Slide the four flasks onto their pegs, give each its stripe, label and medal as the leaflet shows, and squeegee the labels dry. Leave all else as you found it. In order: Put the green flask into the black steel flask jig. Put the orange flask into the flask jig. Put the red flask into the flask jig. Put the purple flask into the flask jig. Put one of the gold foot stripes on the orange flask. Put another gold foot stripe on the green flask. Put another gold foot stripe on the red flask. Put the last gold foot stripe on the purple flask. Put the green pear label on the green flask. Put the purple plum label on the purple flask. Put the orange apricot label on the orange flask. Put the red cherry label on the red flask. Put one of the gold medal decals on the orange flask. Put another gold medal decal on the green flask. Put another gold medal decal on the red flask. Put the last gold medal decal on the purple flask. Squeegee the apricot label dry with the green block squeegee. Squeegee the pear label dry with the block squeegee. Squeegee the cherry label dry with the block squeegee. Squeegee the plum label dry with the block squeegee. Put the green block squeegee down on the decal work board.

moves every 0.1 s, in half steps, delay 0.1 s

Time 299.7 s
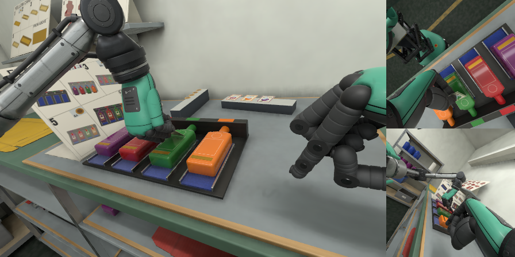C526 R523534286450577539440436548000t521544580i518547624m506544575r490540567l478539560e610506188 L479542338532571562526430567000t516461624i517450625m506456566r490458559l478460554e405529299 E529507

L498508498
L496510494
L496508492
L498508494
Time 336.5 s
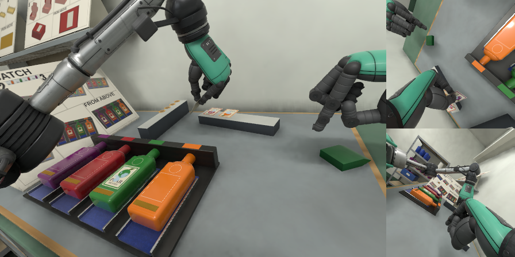C526 R543537311448582526427442536000t521544580i518547624m506544575r490540567l478539560e612520214 L500533353468577556425444534000t515460624i517449626m506456567r490458559l479460554e433520308 E529507

R490498504 L475500483507530514500
R478498509 L475502483505532514500t501495499l500500499
R469498515 L475502483505532514500
R465496520 L475504483505532514500
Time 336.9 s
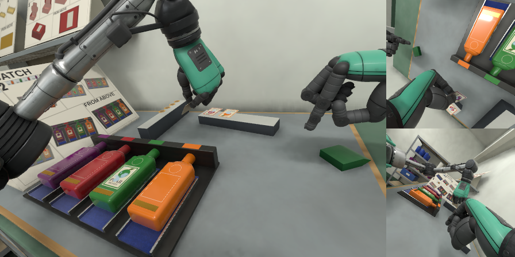C525 R540537313448582526427442536000t521544580i518547624m506544575r490540567l478539560e611520216 L495533350475570567441434547000t515460624i517449626m506456567r490458559l478460554e427521307 E529507

R457496524e491498518 L475502483503534514500e473500489
R449498526e476494537 L473502483503534512500
R443500527 L473502483503532512500
R443500529 L473504485501534512500
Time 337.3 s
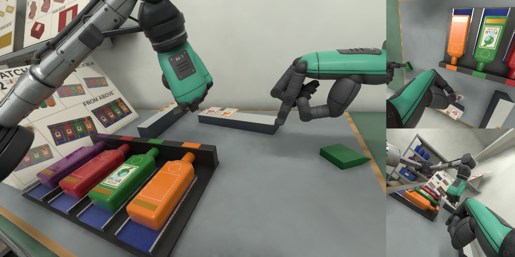C526 R530536318448582525427442536000t521544580i518547624m506544575r490540567l478539560e607518223 L489533346487565575461427556000t515460625i517449626m506456567r490458559l478460553e421521305 E529507

R444498529 L475502487498534510500
R445498527 L475502487496534510500
R443496529500500500500 L473502487496534510500
R443496529 L473502487496534508500e473502485
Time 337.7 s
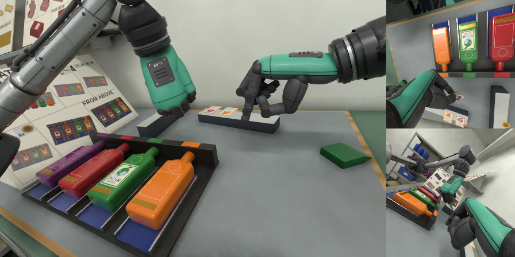C526 R518536325448582525427442536000t521544580i518547624m506544575r490540567l478539560e600516232 L484533343501565576483425564000t515460625i517449626m506456567r490458559l478460553e415523303 E529507

R442496529 L475500487496534508500
R441496527 L477500485494534506500
R441500527 L477502487492532506500
R444496529 L478500491492528506500
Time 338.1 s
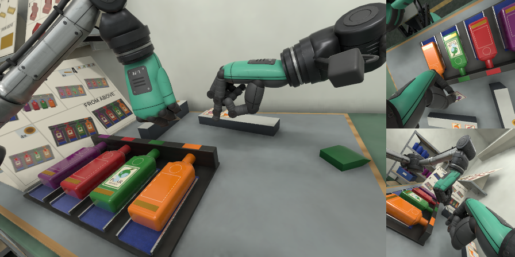C525 R506536333448582525426443536000t521544580i518547624m506544575r490540567l478539560e591515241 L479535341518568571505427569000t515460625i517449626m506456567r490458559l478460553e410525301 E529507

R447496525 L482500493494524506500
R451496522 L484498493494520504500e490498490
R459496518 L488498493496516504500e488492489
R467498516 L490498496496512502500e492494492
